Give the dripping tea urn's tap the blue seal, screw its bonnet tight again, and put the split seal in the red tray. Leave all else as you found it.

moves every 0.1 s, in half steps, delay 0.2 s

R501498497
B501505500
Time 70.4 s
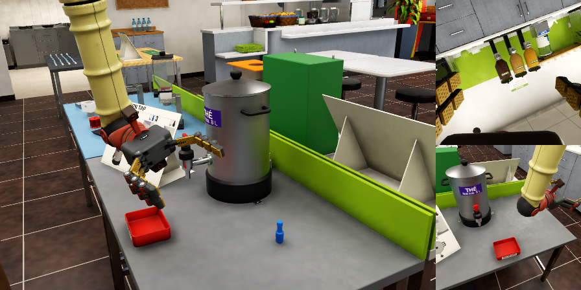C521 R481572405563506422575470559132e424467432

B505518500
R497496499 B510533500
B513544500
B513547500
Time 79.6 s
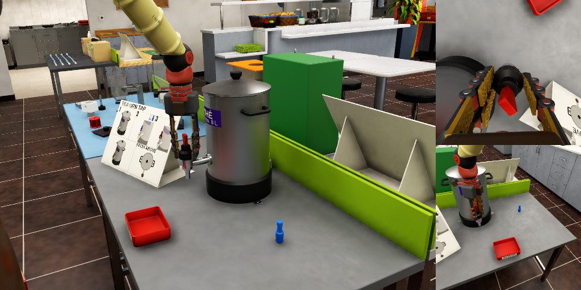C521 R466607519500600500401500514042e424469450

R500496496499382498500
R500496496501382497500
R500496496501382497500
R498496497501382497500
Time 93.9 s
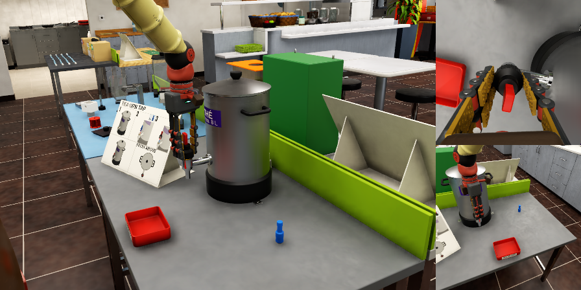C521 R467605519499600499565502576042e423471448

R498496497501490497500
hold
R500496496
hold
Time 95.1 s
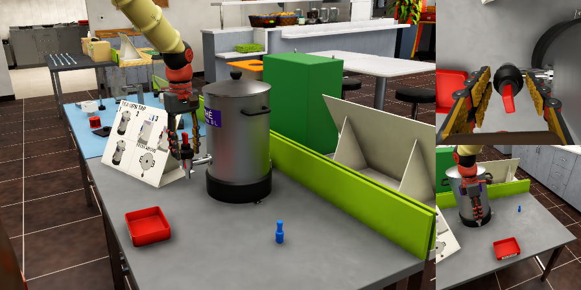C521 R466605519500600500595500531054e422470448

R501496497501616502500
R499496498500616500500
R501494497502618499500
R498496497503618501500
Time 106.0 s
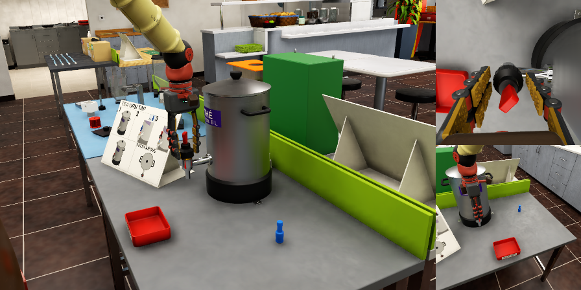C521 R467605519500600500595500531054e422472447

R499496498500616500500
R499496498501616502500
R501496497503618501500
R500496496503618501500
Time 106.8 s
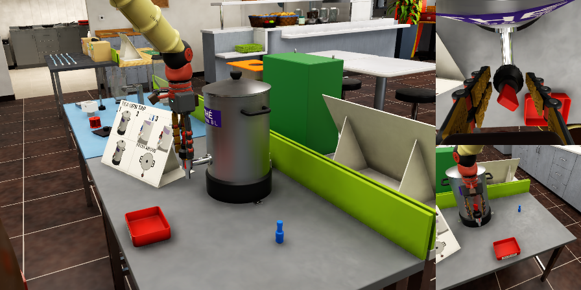C521 R466605519500600500521500402054e422472447

R501496497501618502500
R498496497501618502500
R498496497503616501500
R498496497502616499500
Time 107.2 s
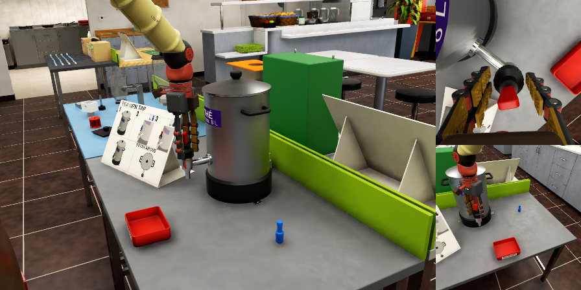C521 R467605519500600500441499419054e422472447

R501496497500618500500
R499494498501612502460
R501496497501586502460
R500496496500556500460
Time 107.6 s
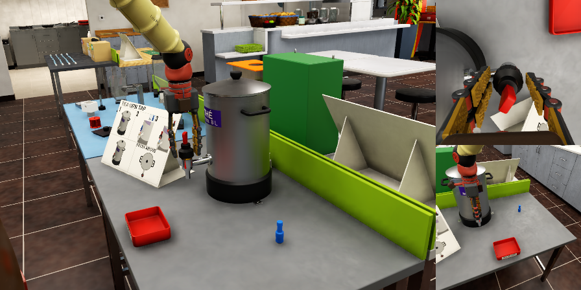C521 R466605519500600500401500488054e422472447

R500496496502528499500
hold
R498496497500500500460
R501496497500492500460
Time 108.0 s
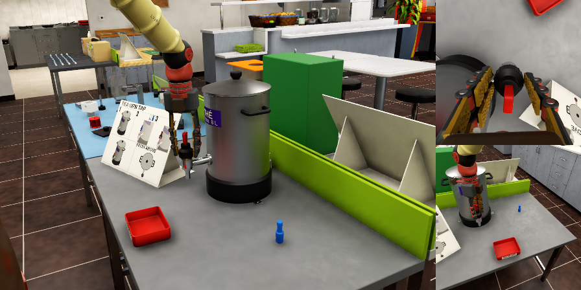C521 R466605519500600500401500514043e422471447

R501496497500456500490
R501496497500418500490
R501496497499396498490
R499496498499390498500
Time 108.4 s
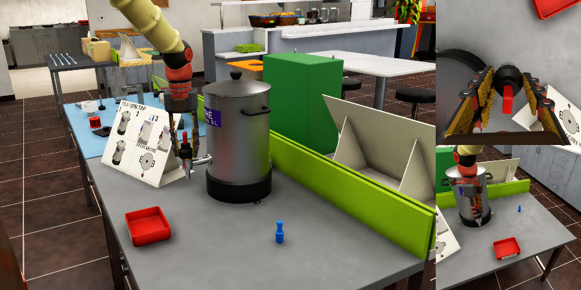C521 R466605519500600500401500485042e422472447

R499496498499390498500
R499496498499392498500
R499496498499392498500
R499496498501390497500
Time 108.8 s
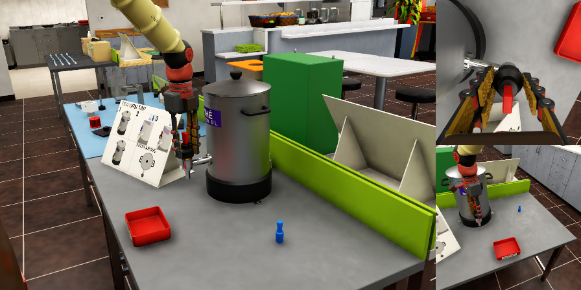C521 R466605519500600500440499420042e422472447

R499496498501390497500
R499496498499392498500
R499496498499392498500
R499496498500390500500
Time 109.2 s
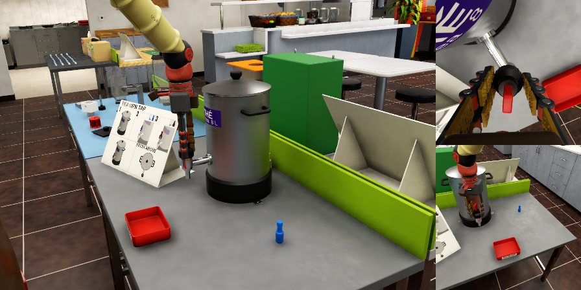C521 R467605519500600500513500401042e422472447

R499496498499390498500
R499496498499392498500
R498496497499392498500
R498496497499390498500
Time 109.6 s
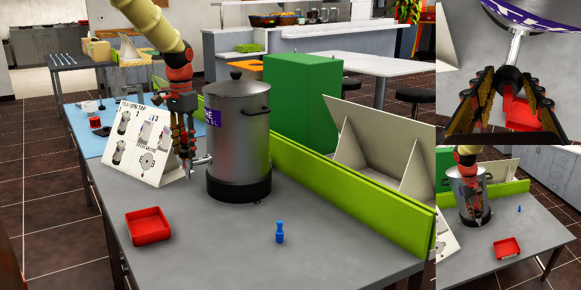C521 R467605519500600500579500439042e422472447

R498496497499390498500
R498498497498392497500
R498498497500392496500
R498496497500394496500
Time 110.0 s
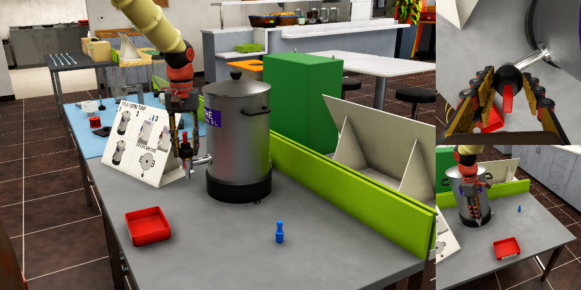C521 R467605519499600500599501512042e422472447

R498492497501418497500
R498488497501446497500
R500488496501472497500
hold
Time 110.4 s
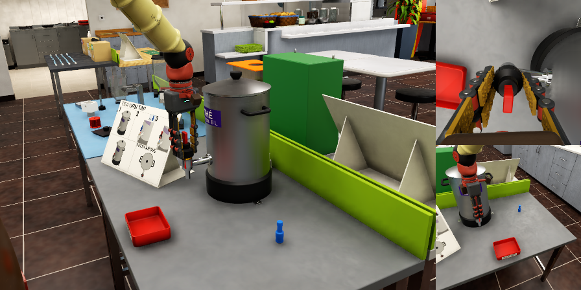C521 R466604519500600500576500565042e422471447

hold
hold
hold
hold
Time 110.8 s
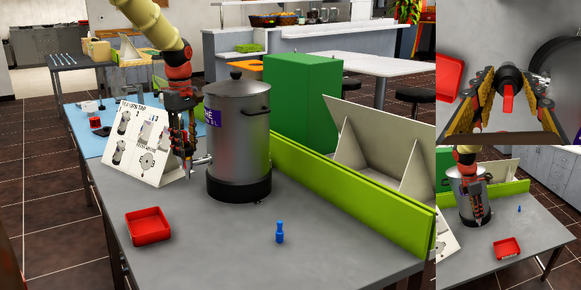C521 R467604519500600500573500569042e421471447

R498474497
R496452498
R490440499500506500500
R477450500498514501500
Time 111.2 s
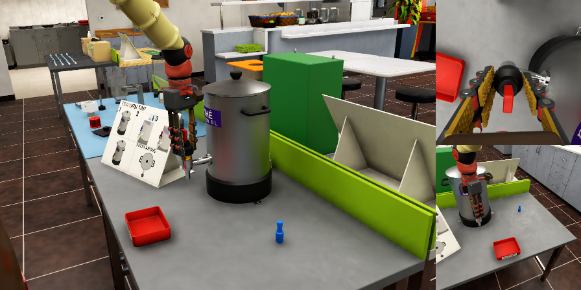C521 R466600519500600500573499568042e421468445

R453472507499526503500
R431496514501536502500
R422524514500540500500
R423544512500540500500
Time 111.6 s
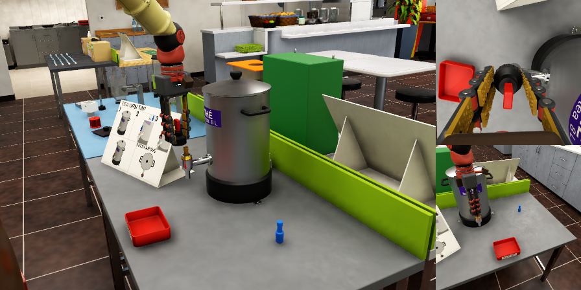C521 R458594521500600500583500555042e415463445

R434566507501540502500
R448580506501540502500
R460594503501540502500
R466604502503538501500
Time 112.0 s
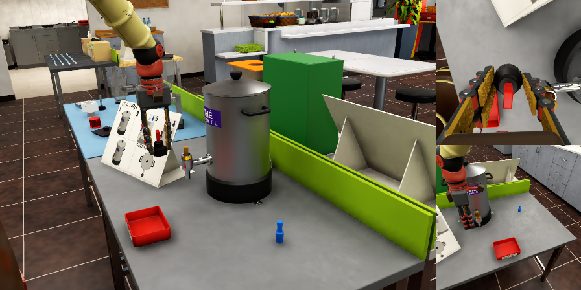C521 R444607523500600499596500529042e410469451

R471610499503534501500
R476608498503530501500
R485596498503520501500
R493578497502512499500
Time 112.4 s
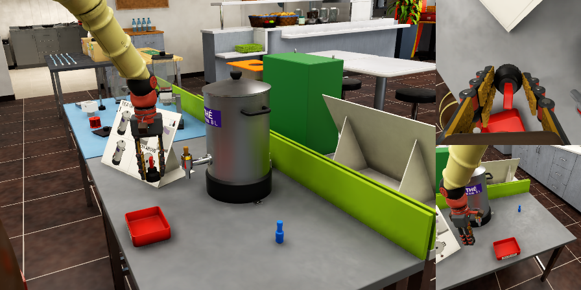C521 R438629524500600499600500504042e410483457

R499552498
R499530498502500499515
R501514497502500499512
hold
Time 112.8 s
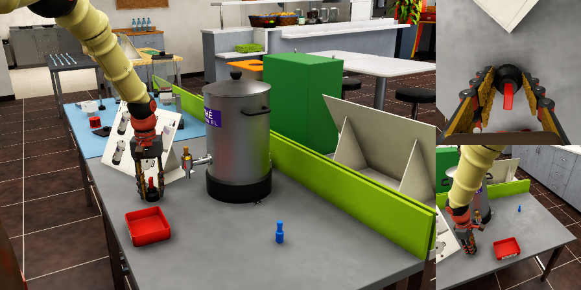C521 R437641524500600500600500499042e410492460

hold
hold
hold
hold
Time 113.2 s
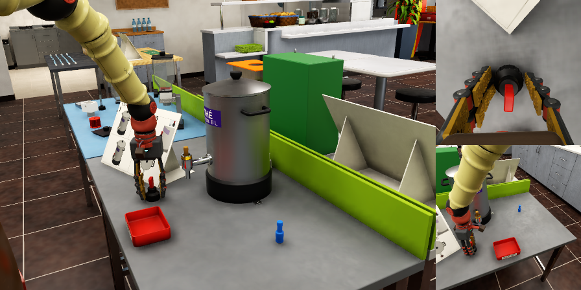C521 R437643524500600499600500499054e411494460

hold
R498470497
R498444497
R500416500504502500500
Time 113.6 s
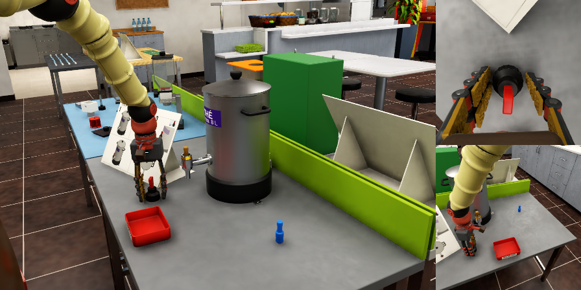C521 R437642524500600499600500499054e410493460

R500412496508504498500
R505414492517508494500
R508424486524514490480
R515430482529518490500
